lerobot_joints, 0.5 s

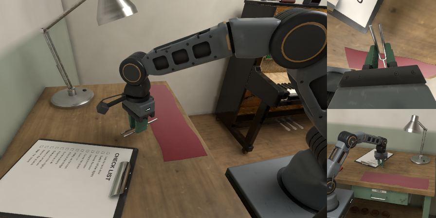R joints -61 35 80 0 65 -55, 316 463 57, 0 0 -100, 90 45 0, 21. Torso joints 405. Camera -117 518 412, 80 -24 -55, -25 -97 6
{"j1.pos": -61.1, "j2.pos": 35.0, "j3.pos": 80.0, "j4.pos": -0.1, "j5.pos": 65.1, "j6.pos": -55.4, "grip.pos": 23, "t1.pos": 405.0}

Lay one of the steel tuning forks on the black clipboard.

{"j1.pos": -67.3, "j2.pos": 41.6, "j3.pos": 68.8, "j4.pos": 0.2, "j5.pos": 69.4, "j6.pos": -55.6, "grip.pos": 17, "t1.pos": 405.0}
